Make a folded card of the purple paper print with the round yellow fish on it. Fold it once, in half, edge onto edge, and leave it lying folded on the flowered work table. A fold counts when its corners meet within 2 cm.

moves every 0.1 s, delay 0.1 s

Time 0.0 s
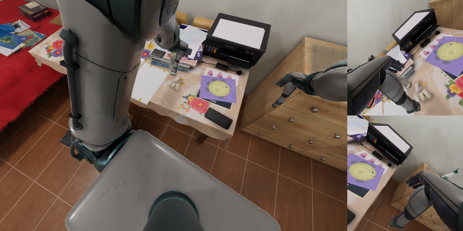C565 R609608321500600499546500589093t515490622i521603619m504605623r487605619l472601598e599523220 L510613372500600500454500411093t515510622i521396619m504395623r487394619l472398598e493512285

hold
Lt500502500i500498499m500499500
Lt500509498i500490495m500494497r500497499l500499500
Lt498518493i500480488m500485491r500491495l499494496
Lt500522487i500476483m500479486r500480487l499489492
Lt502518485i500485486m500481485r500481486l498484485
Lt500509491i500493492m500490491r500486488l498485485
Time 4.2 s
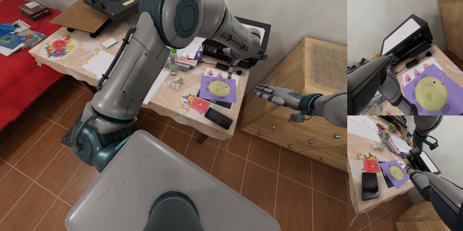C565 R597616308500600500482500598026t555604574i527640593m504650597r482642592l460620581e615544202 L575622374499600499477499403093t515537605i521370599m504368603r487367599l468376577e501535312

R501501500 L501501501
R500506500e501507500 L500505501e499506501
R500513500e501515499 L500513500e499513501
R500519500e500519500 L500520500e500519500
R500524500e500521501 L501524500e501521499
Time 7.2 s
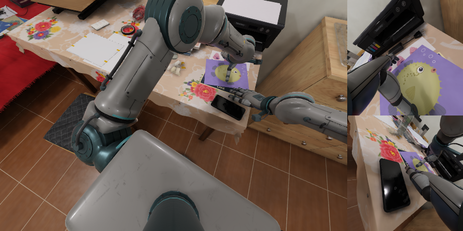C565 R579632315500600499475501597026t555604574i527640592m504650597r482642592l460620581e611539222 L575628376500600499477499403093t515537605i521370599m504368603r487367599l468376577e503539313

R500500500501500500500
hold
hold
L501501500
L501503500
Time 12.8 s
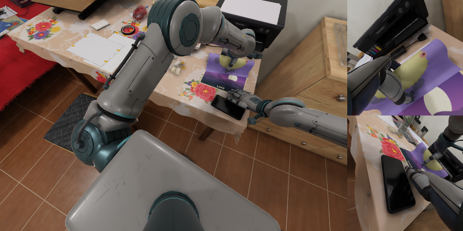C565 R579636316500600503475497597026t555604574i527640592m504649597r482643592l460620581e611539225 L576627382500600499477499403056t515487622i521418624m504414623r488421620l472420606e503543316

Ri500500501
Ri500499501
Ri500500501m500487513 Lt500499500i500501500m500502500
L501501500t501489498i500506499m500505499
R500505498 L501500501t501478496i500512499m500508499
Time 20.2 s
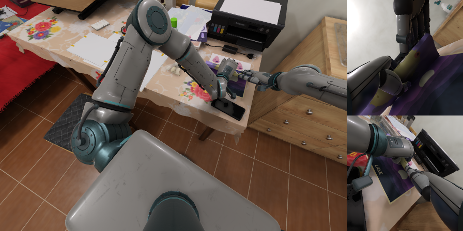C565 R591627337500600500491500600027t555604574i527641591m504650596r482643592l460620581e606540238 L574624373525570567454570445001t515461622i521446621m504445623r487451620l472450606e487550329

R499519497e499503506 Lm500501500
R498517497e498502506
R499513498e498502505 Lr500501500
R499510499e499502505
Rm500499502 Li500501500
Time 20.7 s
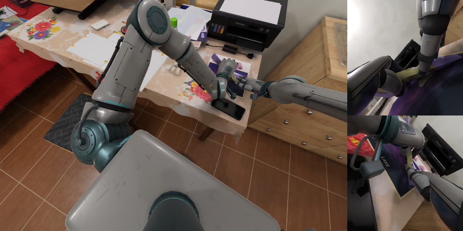C565 R591635336500600501491499600028t555604574i527642591m504651595r482643592l460620581e605541240 L574624373525570568454570445001t514461622i521446621m504445623r487451620l472449606e487550329

hold
Rm500497504
Ri500498502m500496505 L500500500499500500500
hold
Ri500496504m500495506
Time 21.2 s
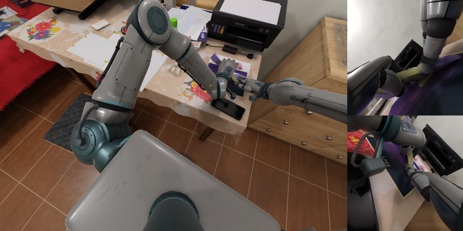C565 R591636336500600502491498600028t555604574i526642590m504652594r482643592l460620581e605541241 L574624373525570567454569445001t514462622i521447621m504445623r487451620l472449606e487550330

L500499500499499500500
Rm500495506 L498495497492498502500t500508502i500490503m500490502r499490502l496490502
R500504499i501497503m500495506 L495491494485498504500t500526502i501472503m500471502r498473504l495472501
Ri501497503m500494507 L491490493483498505500t501534500i500462501m500461500r499458500l500459496
Ri501497504 L487493494482498506500t501532498m501471498r500464498
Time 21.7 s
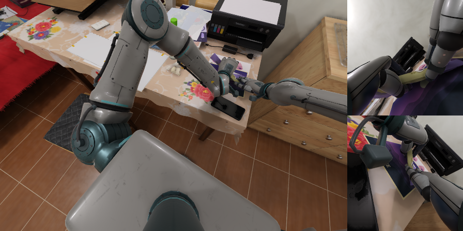C565 R591636337500600502491498600027t555604575i526639592m504651595r482643592l460620581e605541241 L572621370519582554453556432049t515484625i522421624m503418626r485425623l468423607e482544328

Ri501498503 L486497495481498506500i499482497m501484497r502479496l503484495
Rm501493508 L486499495481498505500t502508498r502491498l502492497
Ri500500501 L486500496482498505500r501496499
L487500497482499506500i500499500e484495500
Ri500500499m501492509 L489498501482499506500t498500500
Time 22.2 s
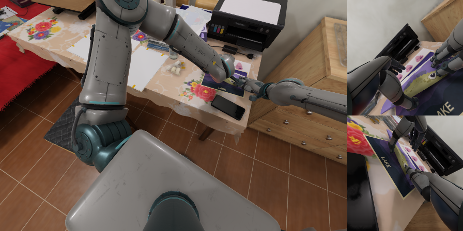C565 R591636337500600502491498600026t555604575i527639594m504651595r482643592l460620581e605540241 L564621366509597524451525416084t517502622i521403621m504403623r487402620l472404601e473537327

L491497505482499506500
Ri500500499 L496497505483500506500
Ri500501499m501491510 L500498503486500507500
Ri499501498 L501499501491500505500
hold
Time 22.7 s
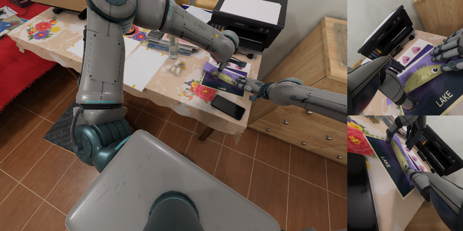C565 R591636337500600502491498600027t555604575i527640593m504651595r482643592l460620581e605540241 L561620366499600498451498413084t515502622i521403621m504403623r487402620l472403601e471538328

Rm500490510
Rm500490511
hold
Rm501490511 L500500500
L493499500499500501500
L485497500498500502500
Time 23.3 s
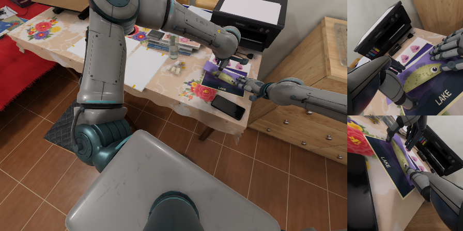C565 R591636337500600503491497600027t555604575i526640592m505651596r482643592l460620581e605540241 L560619366498600496451495413084t515502622i521403621m504403623r487402620l472403601e470538328

L483499500497500502500
Rm500489511 L486503500497500501500
L494508502498500501500
Rm501489511 L500512504
L503514505e505509505
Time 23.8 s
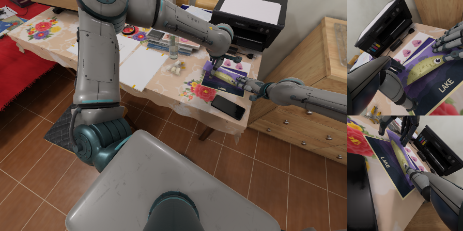C565 R591636337500600503491497600026t555604575i526640592m504650597r482643592l460620581e605540241 L555621366496600492451491413084t515502622i521403621m504403623r487402620l472403601e467538329

L504513506
L504511506
L503509504
L502506503
Rm500490511 L501507502
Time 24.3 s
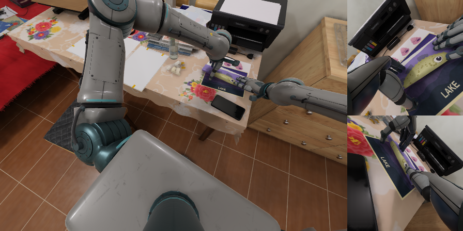C565 R591636337500600503491497600026t555604575i526640592m505650597r482643592l460620581e605540241 L556626369496600493451492413083t515502622i521403621m504405622r487402620l472403601e469542330

Lm500497501
Lm500496501
Lm500495501
Lm500494500
L500504500m500493500
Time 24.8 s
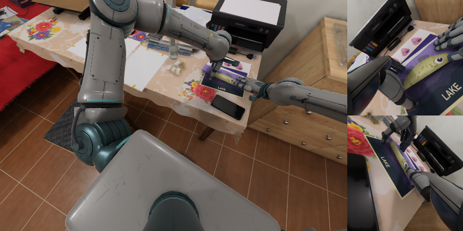C565 R591636337500600503491497600026t555604575i526640592m504650597r482643592l460620581e605540241 L556626370496600494451493413083t515502622i521403621m504406623r487402620l472403601e469542331

Rm501490510 L500491500
L499477499m500494500
L494472489501504498500m500499500e480489495
Rm500491509 L487477476504508497500m500502500e469487493
L481486467506510496500m500503500e463488492
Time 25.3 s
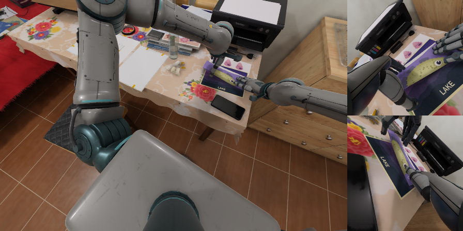C565 R591636337500600503491497600026t555604575i526640592m505649598r482643592l460620581e605540241 L553616364498600497445496416086t515502622i521403621m504400623r487402620l472403601e461536328

L480494463507511495500e462493492
L484498467506510495500e468498494
Rm500491509 L488499476504507497500m500501500e477501496
Rm500492509 L494500489e488501498
L499501497500501500500e496501500
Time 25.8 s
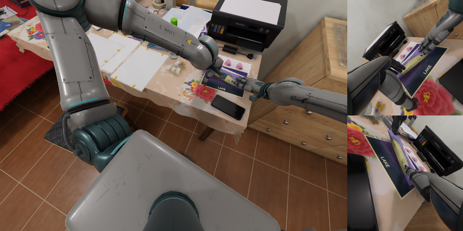C565 R591636337500600503491497600026t555604575i526640592m504650597r482643592l460620581e605540241 L546613349506600507434509425084t515502622i521403621m504402623r487402620l472403601e446535325

R501505499
Rm500491509
Rm500492508
hold
L501501501
L501501502
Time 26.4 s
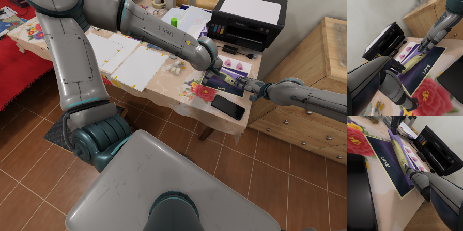C565 R591636337500600503491497600026t555604575i526640592m505649597r482643592l460620581e605540241 L546614349505600506434508426084t515502622i521403621m504402623r487402620l472403601e446535325

hold
Rm499492508
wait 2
Lt505498501i500497499
Lt530481501i501487496m500491499r500497499
Lt553454490i503473487m500479496r499488497l498495497
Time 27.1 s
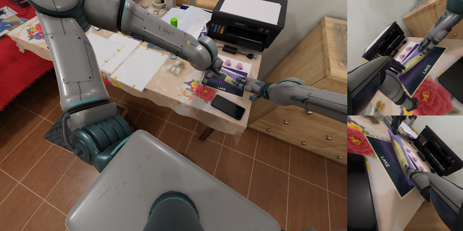C565 R591636337500600503490497600026t555604575i526640592m505649597r482643592l460620581e605540241 L546614350505600506434508426083t525497624i521398620m504400623r487401619l472403601e446535325

Lt551430471i505463475m500460484r497476490l494490494
Lt519421456i504474480m500464482r496464478l490481484
Lt487436460m500477485r496470478l491482483
Lt478464477m500490491r498483485l495488487
Lt486486492i501496495m500492491l498496494
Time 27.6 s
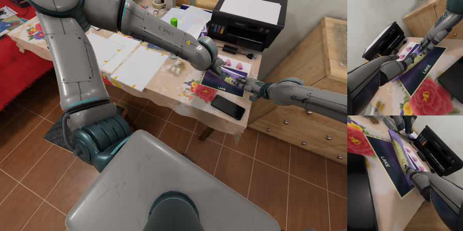C565 R591636337500600503490497600026t555604575i526640592m505649597r482643592l460620581e605540241 L546614350505600506434508426029t566404578i526363596m504357604r483362597l462383585e446535325

Lt494496499i501497496r500498497l499499498
Rm499493509 L503506495501501499500
L508515486502502498500
L512523479503503497500t501500500
L514528475504503496500
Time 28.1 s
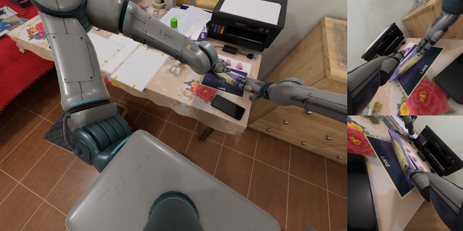C565 R591636337500600503490497600026t555604575i526640592m504649598r482643592l460620581e605540241 L549619344508599509432512428026t557396575i527360592m504351597r483359593l460380581e450536327

Rm499493507 L512531479503503497500
L509531489502502498500t499500500
Rm499493507 L506525499t498499500
Rm499494506 L504518504
L504513507t499500500
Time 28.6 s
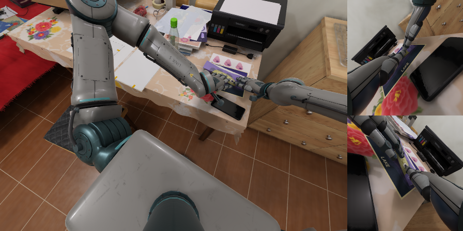C565 R591636337500600503490497599026t555604575i526640592m504650597r482643592l460620581e605540241 L554632339512598512431517430026t557397575i527360592m504351597r483359593l460380581e459543331

L505512509
Rm499493507 L505512509t499500500
L504513508m501500501
L503515505t500499500
L502519504m501502503
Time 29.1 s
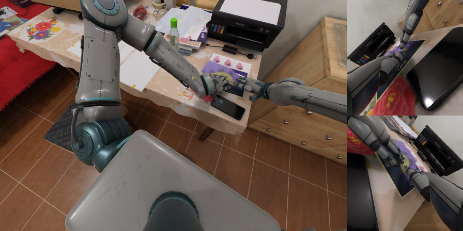C565 R591636337500600502491498600027t555604575i526641592m503650596r482643592l460620581e605541241 L556638343513598513431519430027t555396575i527360591m504348594r483357590l460380581e462547333

Ri501499500 L501517502r500502503
Ri502499501m501493508 L500513501t501500500i500502503r500503504
Rm502493508 Lt499500500m501506508
Ri502499502 Lt499500500i500504506m501507509r500505506
Ri502498502m503493507 Lt499500500m501508510r500505506
